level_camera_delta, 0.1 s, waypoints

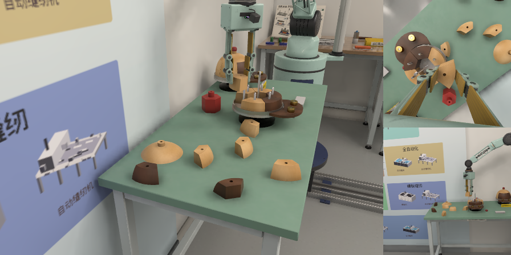R 160 320 1099, -1 100 -2, -95 -2 -31, 52. Base. Camera 512, -1 43 90, 100 2 0

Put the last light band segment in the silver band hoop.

R517500523503519498490 B500501500
